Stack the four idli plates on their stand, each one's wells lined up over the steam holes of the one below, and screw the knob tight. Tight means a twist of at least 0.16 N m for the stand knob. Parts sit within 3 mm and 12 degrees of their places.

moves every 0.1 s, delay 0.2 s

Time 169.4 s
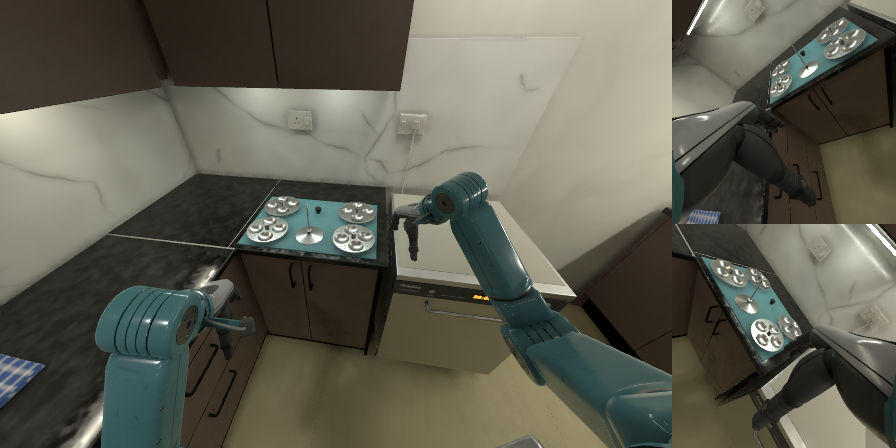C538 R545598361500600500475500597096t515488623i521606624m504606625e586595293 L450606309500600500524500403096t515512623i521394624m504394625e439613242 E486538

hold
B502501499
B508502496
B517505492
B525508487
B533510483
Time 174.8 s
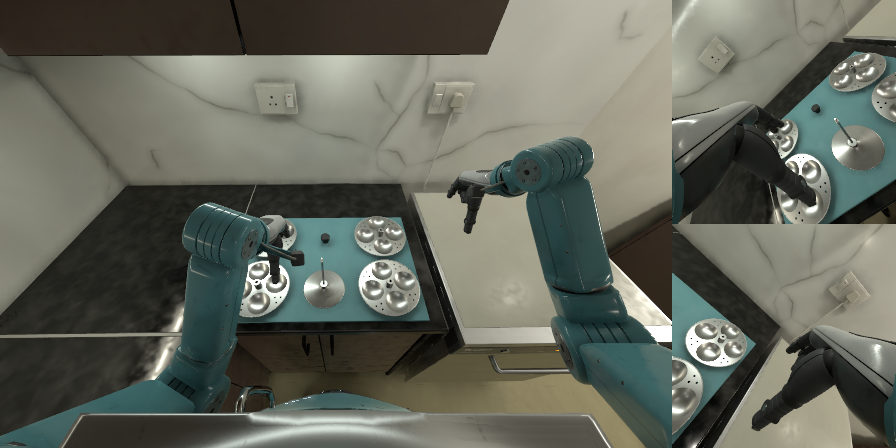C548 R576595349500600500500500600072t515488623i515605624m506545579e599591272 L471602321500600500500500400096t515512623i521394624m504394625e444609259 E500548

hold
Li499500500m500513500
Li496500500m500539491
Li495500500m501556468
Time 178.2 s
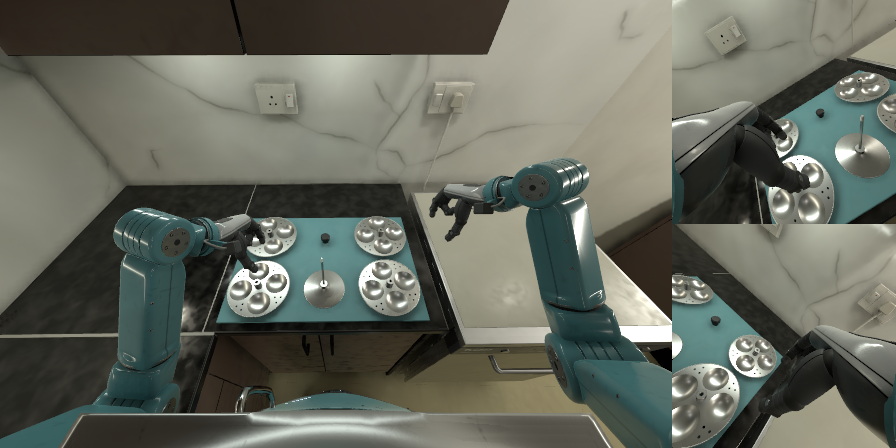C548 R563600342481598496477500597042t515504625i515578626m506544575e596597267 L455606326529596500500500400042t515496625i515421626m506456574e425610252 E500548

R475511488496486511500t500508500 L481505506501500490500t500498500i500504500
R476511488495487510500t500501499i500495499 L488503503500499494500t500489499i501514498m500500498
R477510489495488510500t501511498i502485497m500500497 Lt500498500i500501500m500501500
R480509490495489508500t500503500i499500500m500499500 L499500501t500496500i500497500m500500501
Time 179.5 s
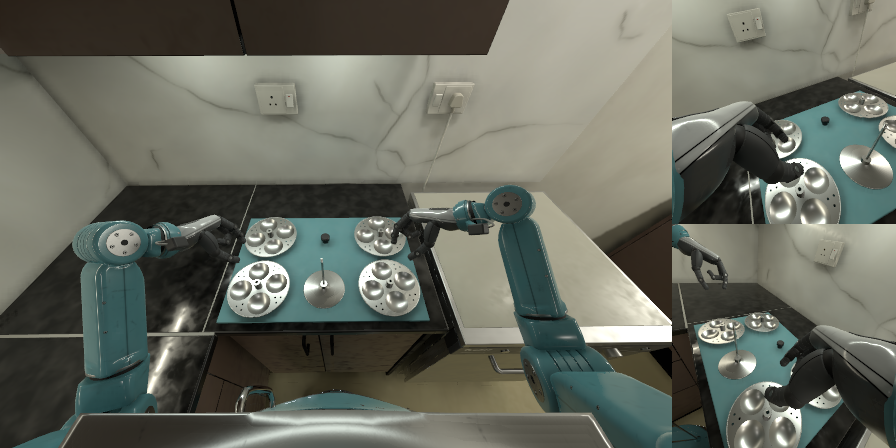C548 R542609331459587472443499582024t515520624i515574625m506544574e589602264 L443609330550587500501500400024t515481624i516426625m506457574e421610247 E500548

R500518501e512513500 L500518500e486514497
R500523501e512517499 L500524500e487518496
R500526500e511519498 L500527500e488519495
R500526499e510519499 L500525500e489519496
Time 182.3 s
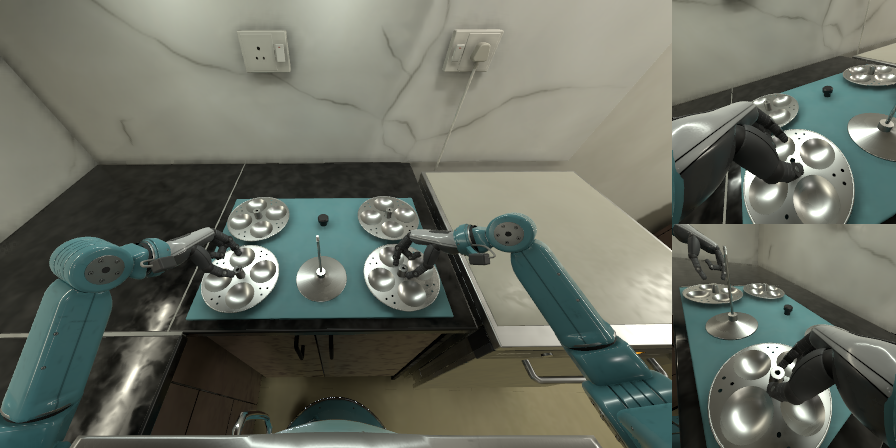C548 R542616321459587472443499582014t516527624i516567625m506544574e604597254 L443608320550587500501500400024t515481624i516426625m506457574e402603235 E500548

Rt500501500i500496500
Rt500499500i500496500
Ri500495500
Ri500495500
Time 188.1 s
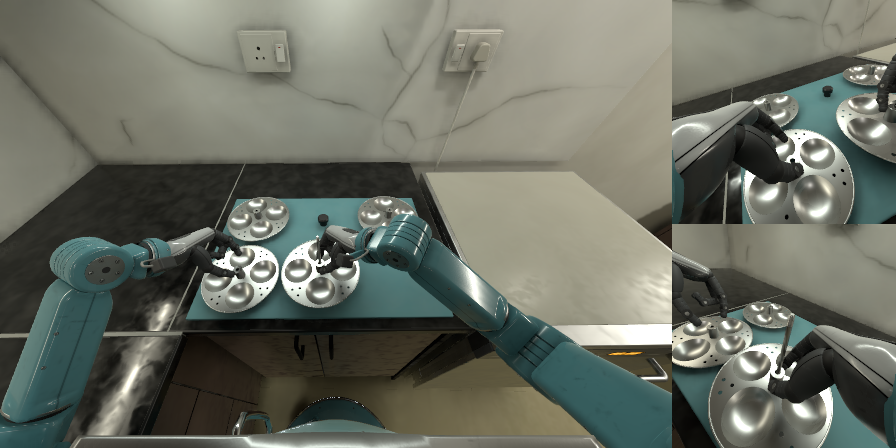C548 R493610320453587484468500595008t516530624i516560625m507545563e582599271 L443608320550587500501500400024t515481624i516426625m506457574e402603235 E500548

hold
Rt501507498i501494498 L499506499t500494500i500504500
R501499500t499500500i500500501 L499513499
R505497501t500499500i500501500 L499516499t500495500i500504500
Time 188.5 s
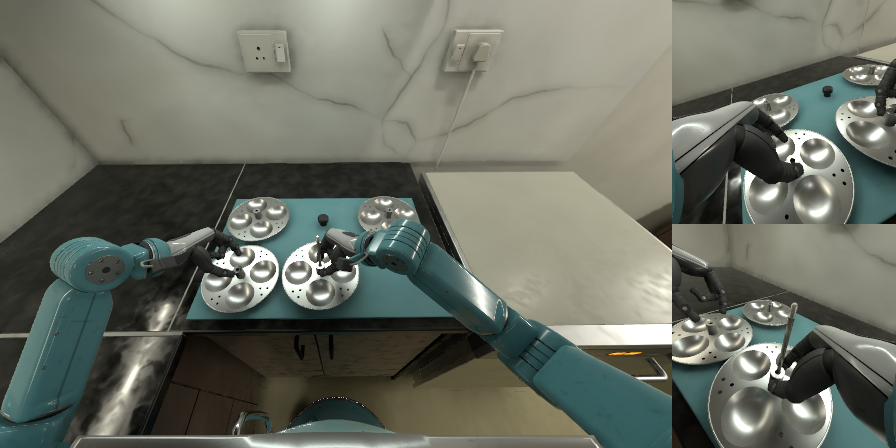C548 R493612320452586484468500595008t516530624i516559625m507545563e582600270 L443608320550587500501500400024t515481624i516426625m506457574e402603235 E500548

R511493504t500498500i500501500 L499516499t500495500i500504500
R521489510t500498500i500501499 L500512500i499504500
R530487517500499500500t500496500i500506500m500500502 L500508500t499496500i499504500
R533489525500497500500t500490500i500512500m500498504 Lt500496500i500505500
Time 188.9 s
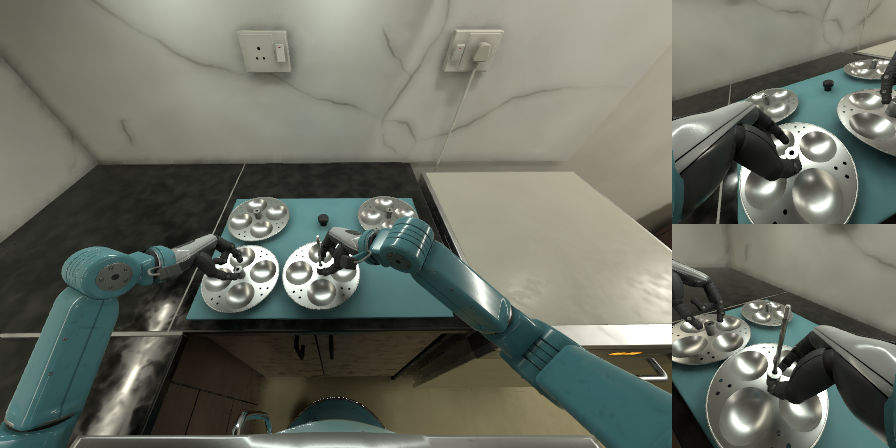C548 R495610321452586484468500595010t516528624i516561625m507545563e584599270 L442614320550586500501500400016t516474624i516431625m506457574e403604231 E500548

R533493530500495500500t500493500m500497505 Lt499501500i500505500
R532496533500495500500i500507500m500500506 Lt500501500i501505500
R530497532500495500500m500500506 Li501505500
R522498524m500501505 Li500505500
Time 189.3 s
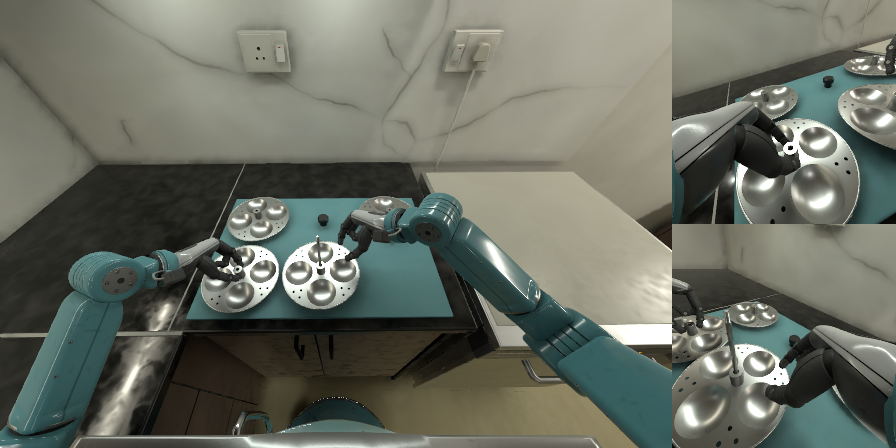C548 R508606330453587482464500593022t515520624i516571625m507543567e592593273 L442616320550587500501500400010t515472625i515436625m506457574e404604230 E500548

R514499515500498500500 Lt500498499i500502499
R507500507m500500502 Lt501492498i501506498m500500499
Lt501487497i502511496m500500497
Lt501485496i502514495
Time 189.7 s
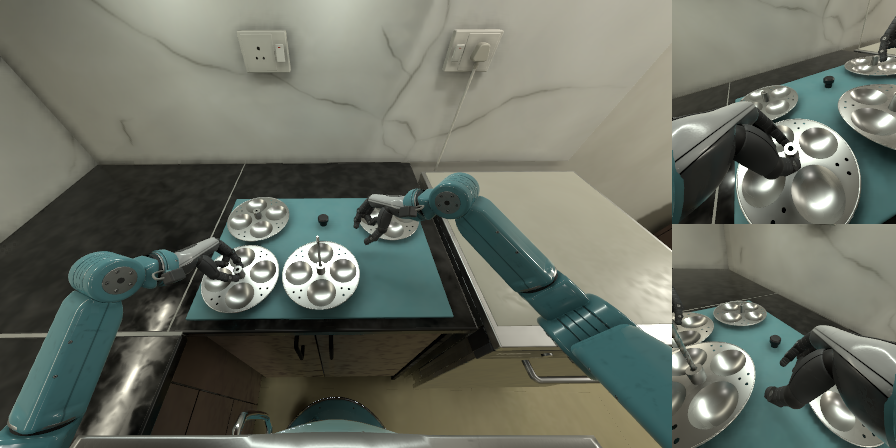C548 R518605340454586480459500591024t515519624i516574625m507544573e596588277 L442616320550587500501500400010t515473625i516440626m506457574e404604230 E500548

Lm500500497
R500500500 L500499500t501486496i502514495m500500497
R504500505 L500495500m500500497
R509500512 L500488500500501500500m500500497
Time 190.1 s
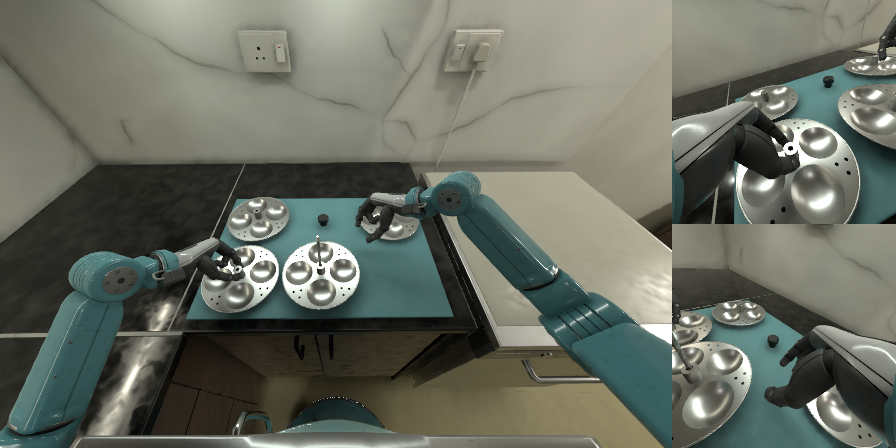C548 R519605341454587480459500591024t515519624i516574625m507543574e596588277 L442616320550587500501500400007t515470624i516440625m506456571e404604230 E500548

R518500523 L500476501500504500500
R525500533 L500465501500508500500m500500497
R530500540 L500454501500512500500
R532500543 L500447502500515500500m500500497
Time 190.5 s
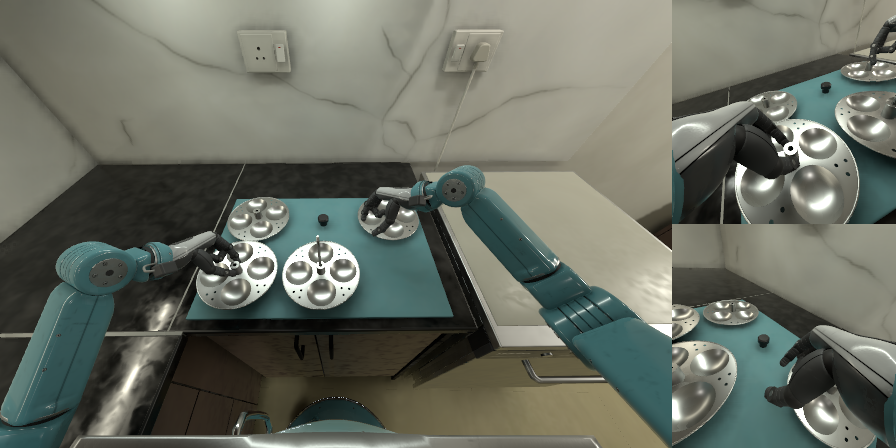C548 R524605348454586479459500591024t515519624i516574625m507543574e596586279 L443609320550587498497500400007t515470624i516441625m506456568e402603233 E500548

R532502542 L503445502500518500500e484476545
R528505536 L507447502500519500500m500499498e490475547
R519509524 L515454502500519500500e497477546
R509512511 L523462501500519499500
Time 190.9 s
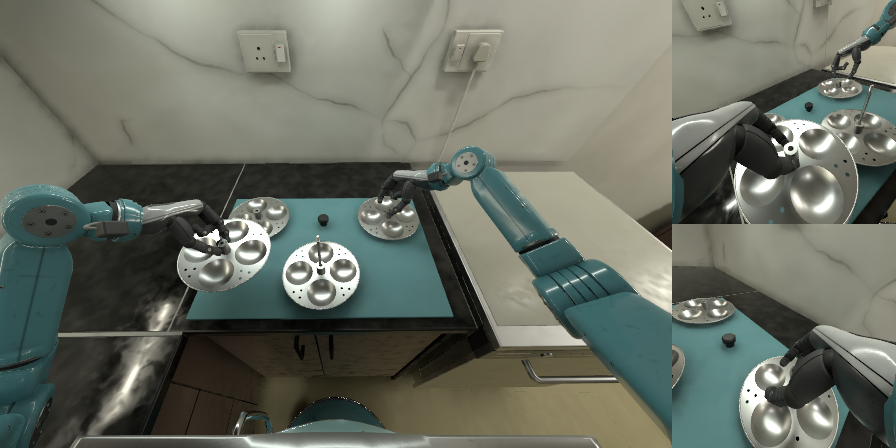C548 R537606366454586479459500591024t515519624i516574625m507543574e593579286 L443588320548587487474500403007t515470624i516441625m507456565e394594249 E500548

R503509504 L534473501500519499500
L543482502500519500500e516485539
L549490502500518500500e517486534
L551496502500517499500
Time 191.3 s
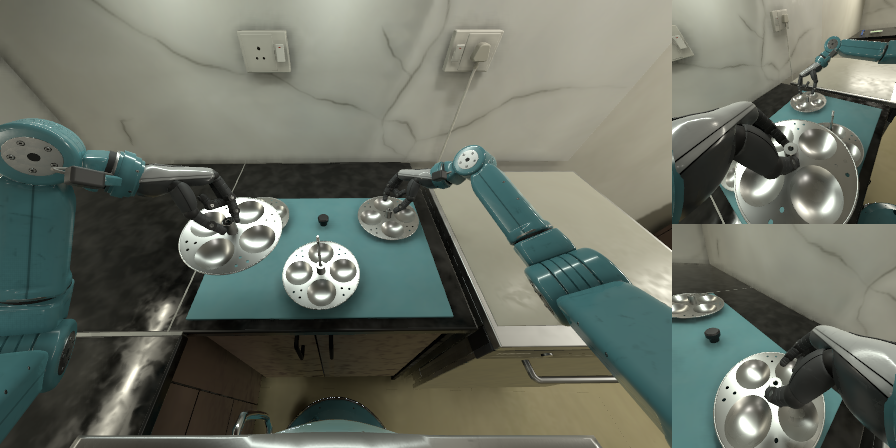C548 R541609370454586479459500591024t515519624i516574625m507543574e590577290 L455573320542587474448500414008t515470624i516441625m507455564e395585268 E500548

L552499501500516499500
L552501501500515499500
L547501501500514500500
L540500501500512500500
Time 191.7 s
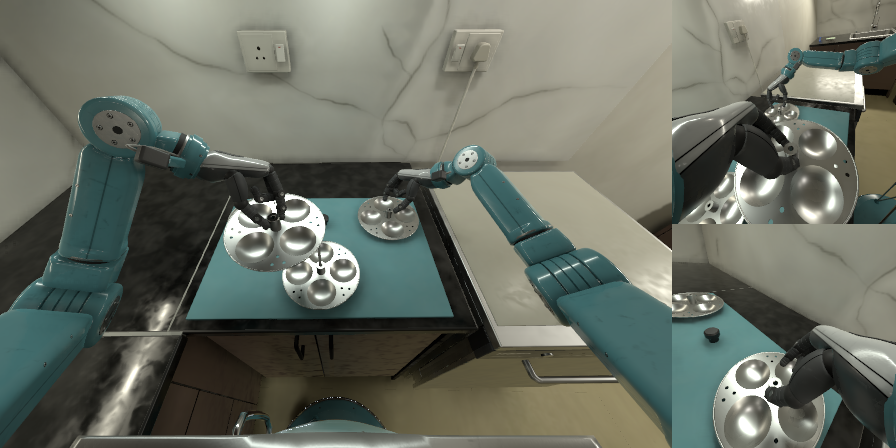C548 R541609370454587480459500591024t515519624i516574625m507543574e590577290 L476572320534587464428500430008t515470624i516441625m507455564e405581282 E500548

L528500501500508499500
L517501500501505499500
L507505500
L502508500
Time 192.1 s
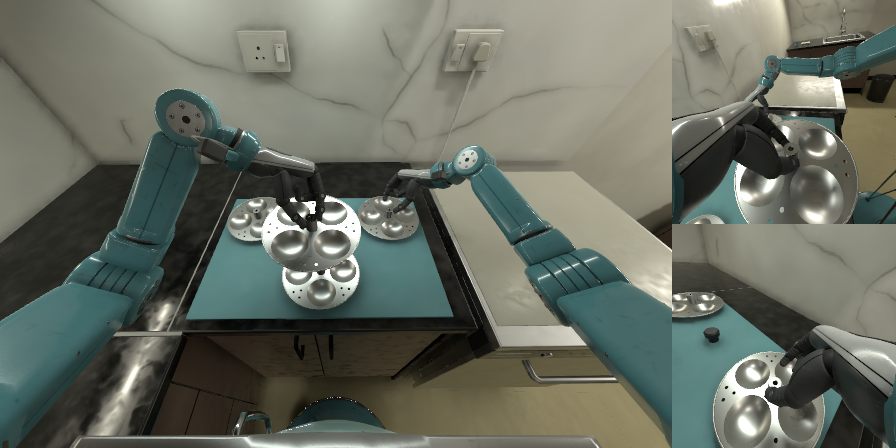C548 R541609370454587480459500591024t515519624i516574625m507543574e590577290 L491572320529586459418500442008t515470624i516441625m507455564e418579290 E500548

L500507500
hold
hold
hold
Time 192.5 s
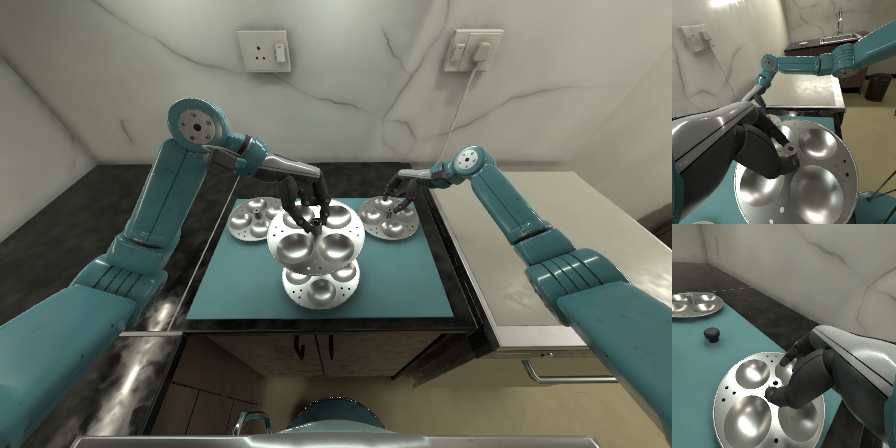C548 R541609370454587480459500591024t515519624i516574625m507543574e590577290 L492575320528587459418500443008t515470624i516441625m507455564e419580289 E500548

hold
L501502500
L501504500
L501506499
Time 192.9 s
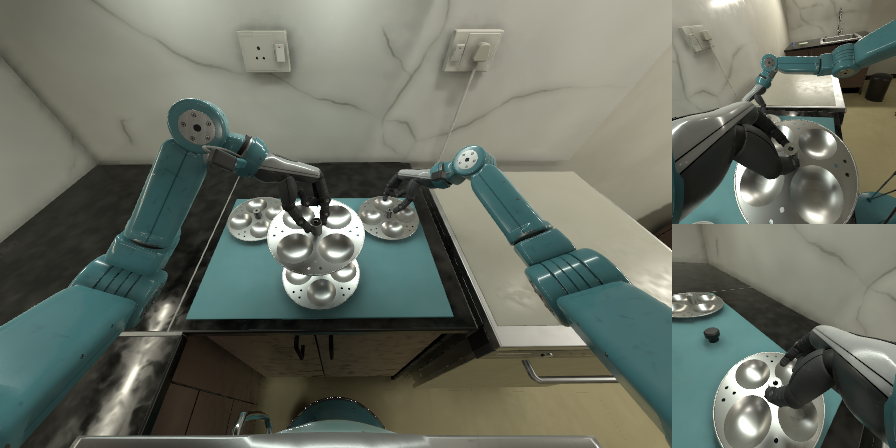C548 R541609370454587480459500591024t515519624i516574625m507543574e590577290 L492575320528587459418500443008t515470624i516441625m507455564e419580289 E500548

L500506499
L500507500
L500507500
L500508500
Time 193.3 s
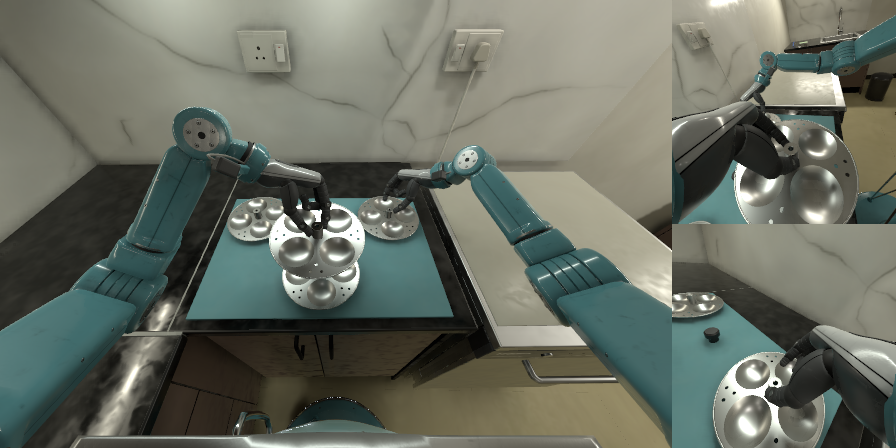C548 R541609370454587480459500591024t515519624i516574625m507543574e590577290 L492577320528587459418500443008t515470624i516441625m507455564e419582288 E500548

L500509500
L500506500
hold
hold
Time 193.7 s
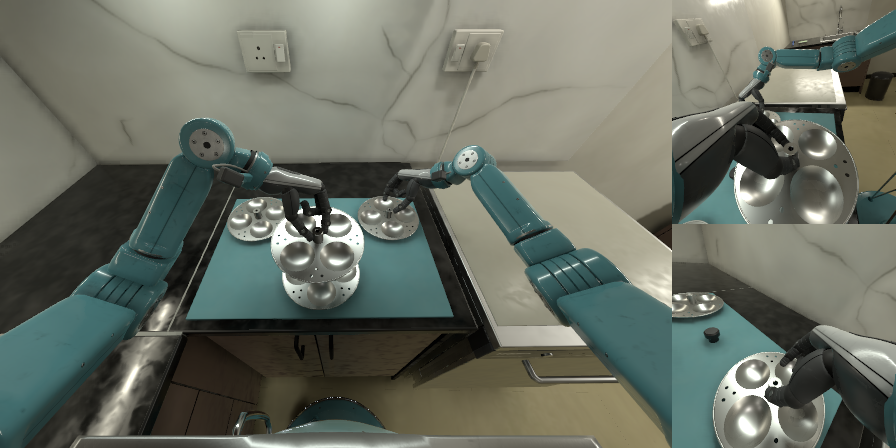C548 R541609370454587480459500591024t515519624i516574625m507543574e590577290 L493581320528587459418500443008t515470624i516441625m507455564e418583287 E500548

L500504500
L500511500
L500520500
L500527500
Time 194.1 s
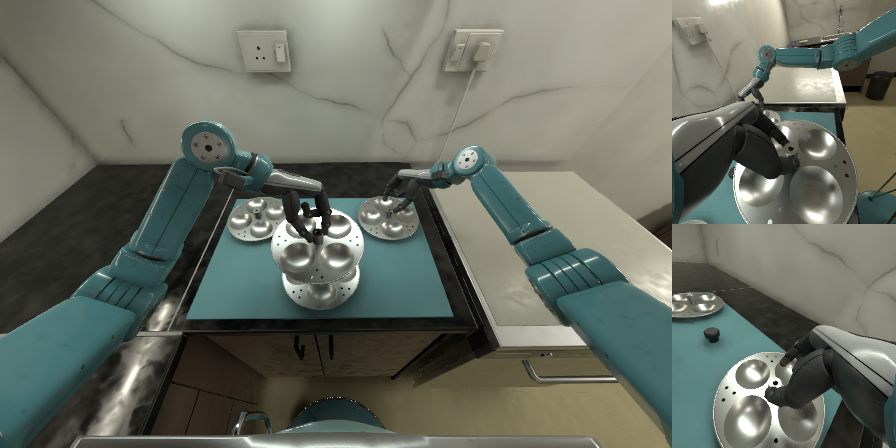C548 R541609370454587480459500591024t515519624i516574625m507543574e590577290 L492583320528587459418500443008t514470624i516441625m507455564e418584286 E500548

L500531500
L500532500
L500528500t503486496m500500499
L500522500
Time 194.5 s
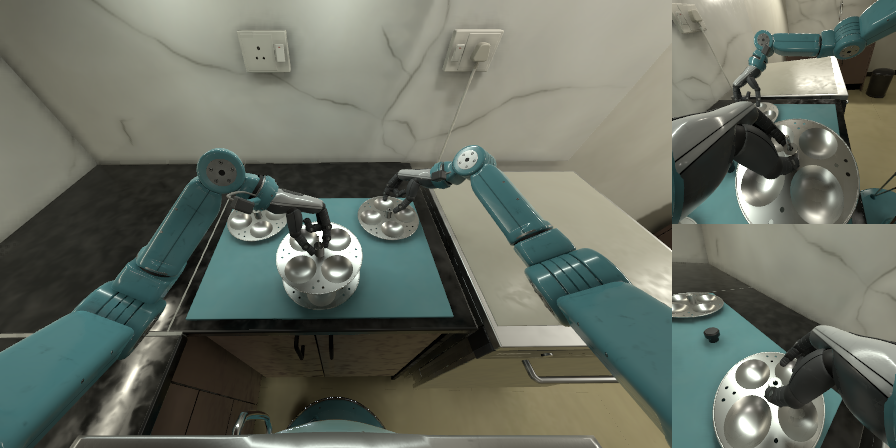C548 R541609370454587480459500591024t515519624i516574625m507543574e590577290 L492594320528587459418500443008t514470624i516441625m507455564e417589282 E500548

L500515500
L500510500
L500505499
hold
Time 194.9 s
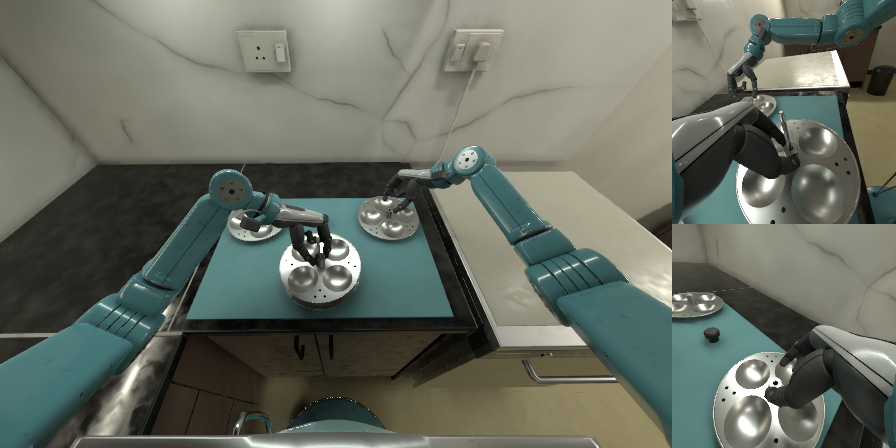C548 R541609370454587480459500591024t515519624i516574625m507543574e590577290 L492603320528587459418500443008t515470624i516441625m507455563e417592278 E500548

L500500500
hold
R500501500t500502500i500498500 Lt501489497i501510497
R500505499t500504500i500496500 Lt500496499i500503499
R500510499t500504500i500496500 Lt500501500i500499500
R501514499t500504500i500496500 L497497504t500501500i500499500
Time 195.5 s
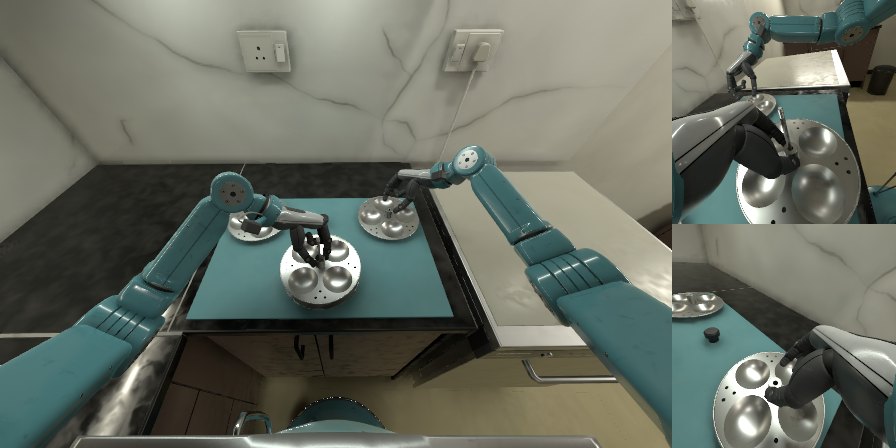C548 R541609370454587480459500591024t515520624i516574625m507543574e590577290 L492604320528587459418500443008t515470624i516440625m507455563e417593277 E500548

R501514500i499496500 L493493510t500502500i500499500
R500511500t499503500i499496500 L486489519499499500500t500502500i500498500
R500507500t500503500i500495500 L479487526500497500500t500506500i500493500m500500502
R500503500t499503500i500495500 L472489530500492500500t500509500i500488500m500503504
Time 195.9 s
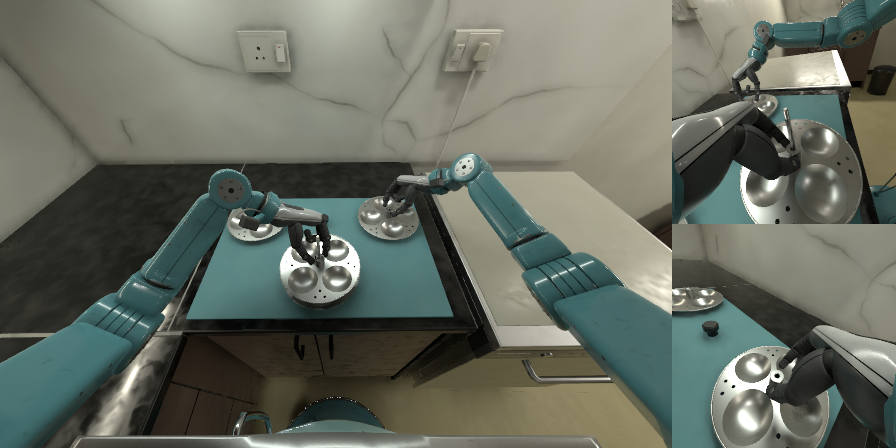C548 R541614370454586479459500591017t516524624i515569625m507543574e589579289 L491602322528587459418500443010t515472624i516439625m507455563e417591278 E500548

Rt500503500i500495500 L467493531500489500500t500507500m500501507
Rt500503500i500495500 L466496531500488500500m500500506
R500500500t500504500i501495500 L469498528500488500500t500501500m500499506
Rt500499500i500498499 L477498521500491500500m500500505
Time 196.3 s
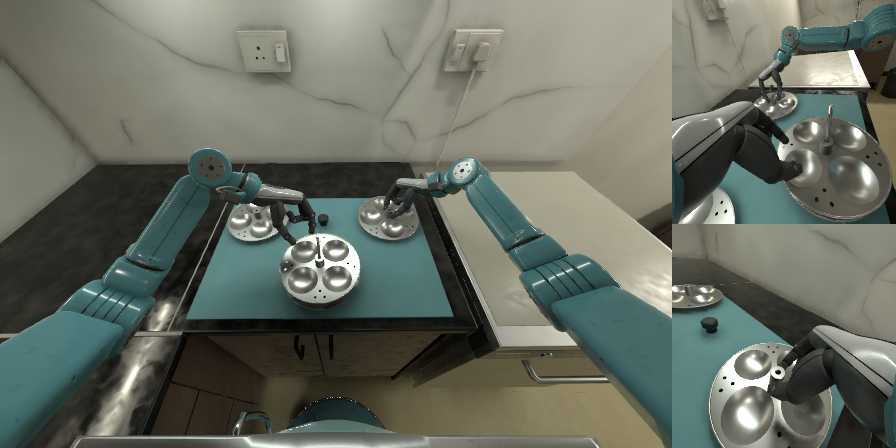C548 R541616370454586480459500591011t515528624i515563626m507543574e589579289 L480598334533586462424500435022t515480624i516428625m507457567e413586282 E500548

Rt500505499i501494498m500500499 L485499513501494501500
Rt501511497i502489496m500500497 L493500507
Rt501514496i502486495 L498500502500499500500
Rm500500497
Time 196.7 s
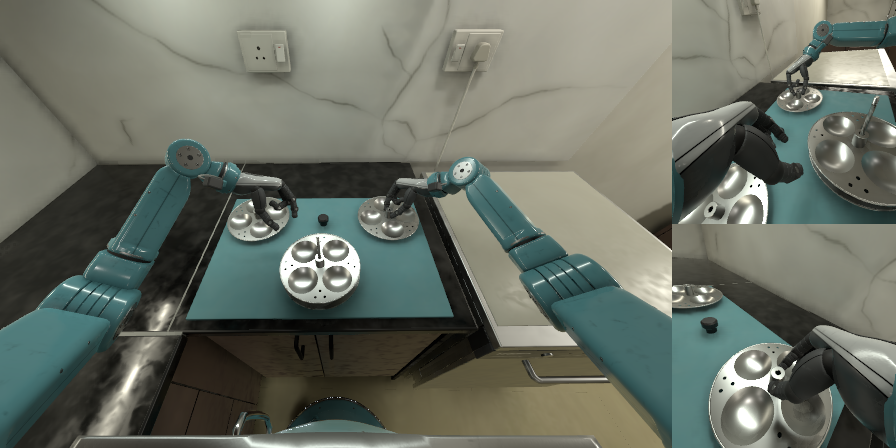C548 R541616370454587480459500591009t515528624i515561625m507543574e589579289 L470597344537586466433500426025t515481624i516426625m507457574e410584282 E500548

Rt501513496m500500497
Rm500500497
Rm500500497
R500497500m500500497 L499501501500499500500
R500492500 L496501504500497500500
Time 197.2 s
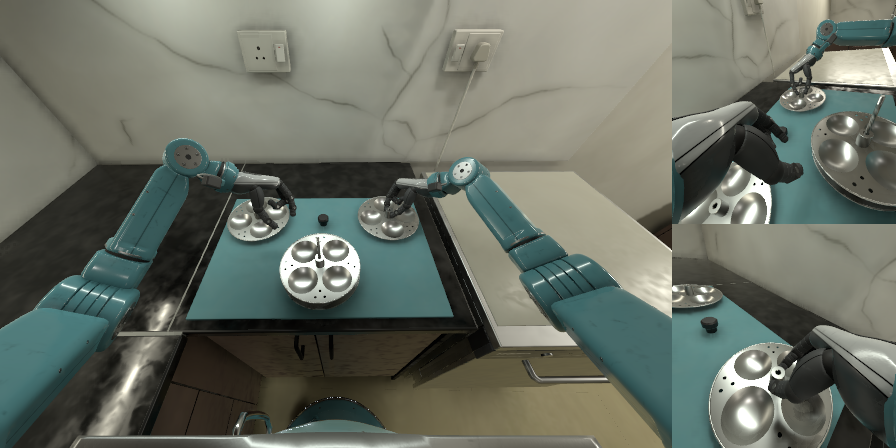C548 R541616370454587480459500591007t515530624i516560625m507544569e589579289 L469597344538586467434500425025t515481624i516426625m507457574e410584282 E500548

R500483500m500500497 L490501508500493500500
R500473500 L483502513500488500500
R500462500m500500497 L478503517500484500500
R500452500 L476503519500482500500
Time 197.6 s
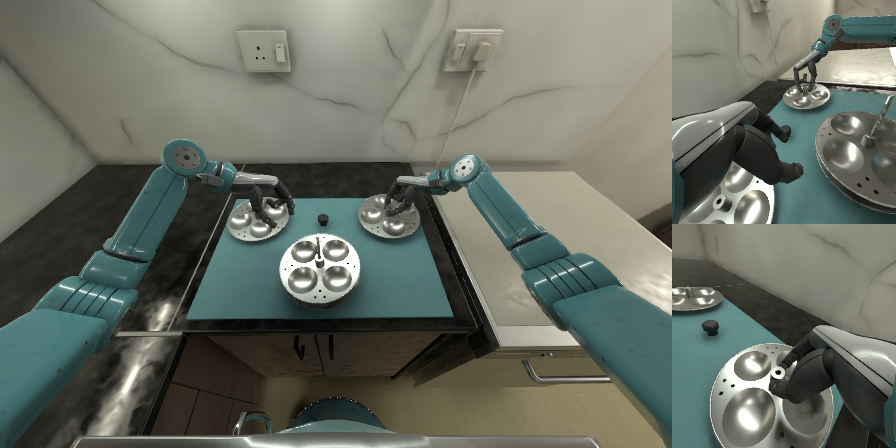C548 R541613370454587480459500591007t515530624i516560625m507544566e590578289 L468597346539586469437500422025t515481624i516426625m507457574e409584282 E500548

R500448499500501500500 L475504520500482501500
R498447498m500501499 L475504521501481501500
R493449493 L475504521501481500500
R486453486500501500500 L475504520500481500500
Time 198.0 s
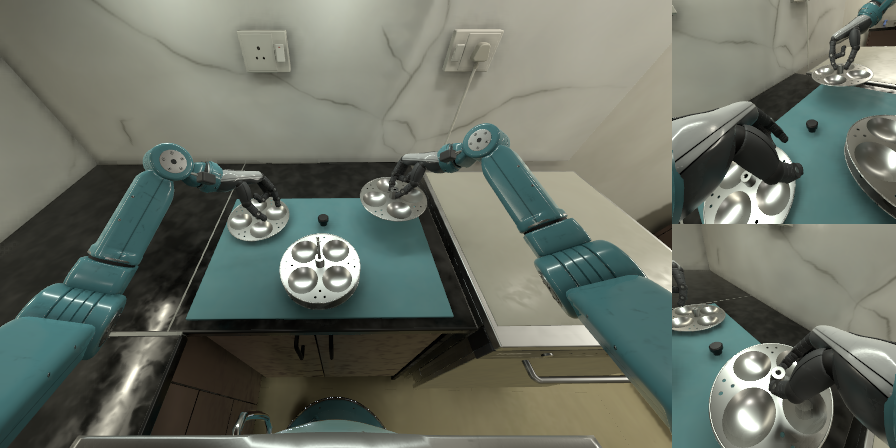C548 R541594370454587480460500592007t515530624i516560625m507544563e592572291 L458599354546586479459499409025t515481624i516426625m507457574e405584279 E500548

R478463478 L476505519500481500500
R472475471 L479508517500481500500
R468486466e504505496 L483512513500482500500
R467494464 L488516509501483501500
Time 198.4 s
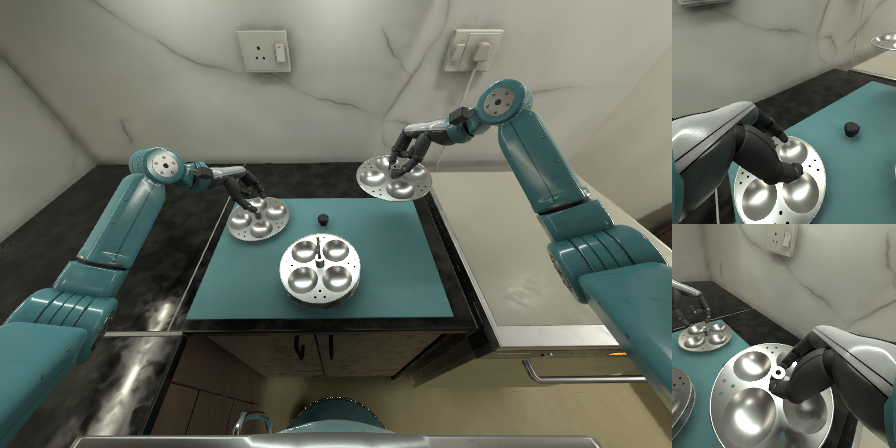C548 R536575364454587481461500592007t515530624i516560625m507545563e594567293 L448601364550586492485500401025t515481624i516426625m507457574e403584277 E500548

R466498465499501501500 L494516505501486501500
R466499465 L498513502500491500500
R465500465 L500508500500495500500
R465500464500500500500
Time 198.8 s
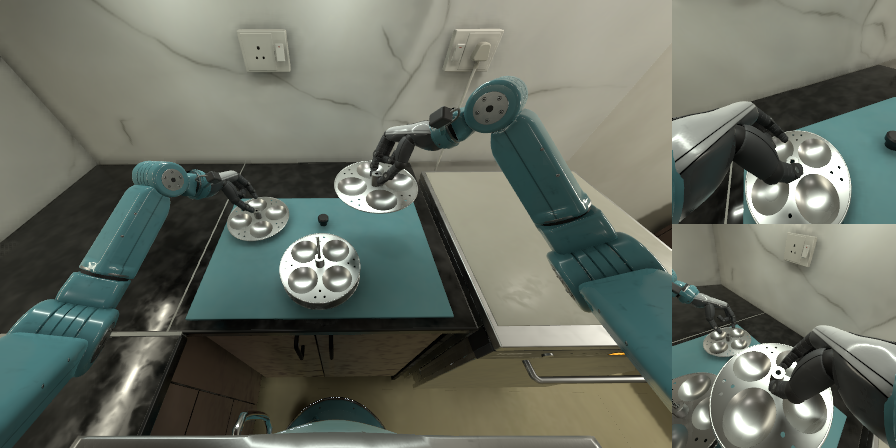C548 R522571349454587482462500593007t515530624i516560625m507545563e594570291 L442607368550587505510500400025t515481624i516426625m507457574e404587274 E500548

R466501464
R466501465
R469500467
R472499471
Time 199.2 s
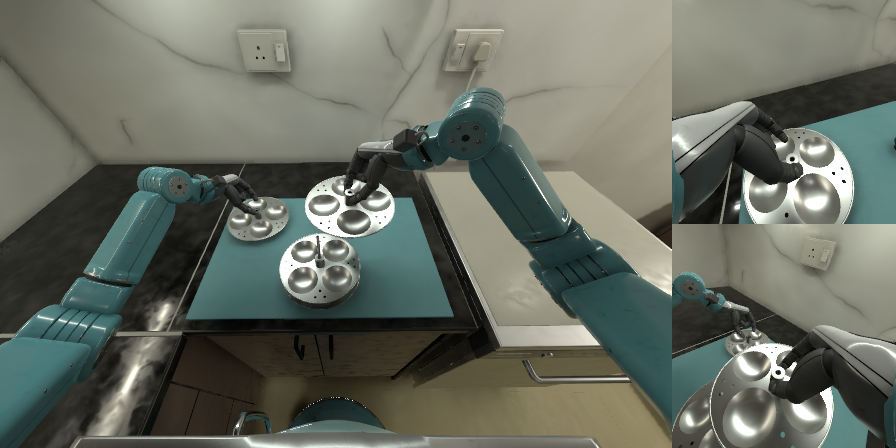C548 R507571334454587482463499593007t515530624i516560625m507545563e590574291 L442609368550587507514500401025t515481624i516426625m507457574e404589273 E500548

R479500478t503513497
R486500485500501500500
R492502492
R497507497
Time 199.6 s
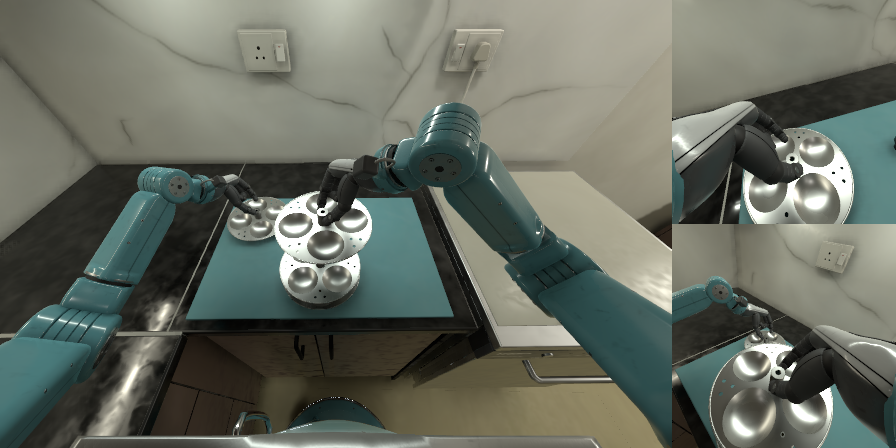C548 R495572322454587482463500593007t515530624i516560625m507545563e583576293 L442609368550587507514500401025t515481624i516426625m507457574e404589273 E500548

R500508499
R501505500
hold
hold
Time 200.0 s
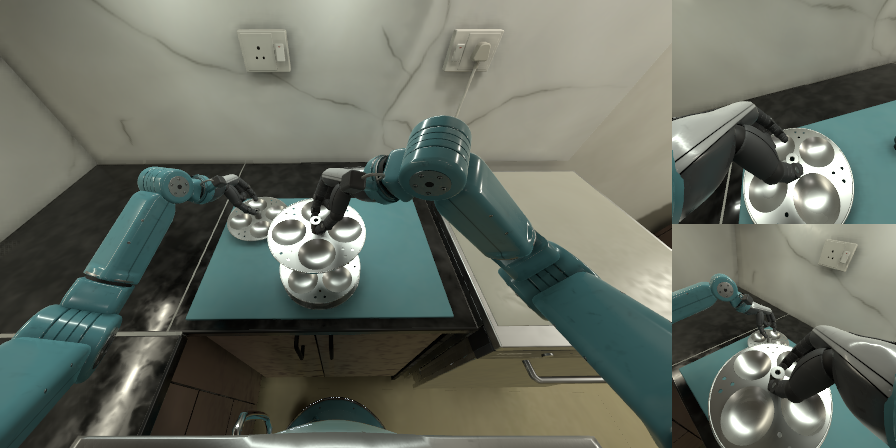C548 R493574320454587482464500593007t516530624i516560625m507545563e582577293 L442609368550587507514500401025t515481624i516426625m507457574e404589273 E500548

hold
hold
R500502501
R499504501
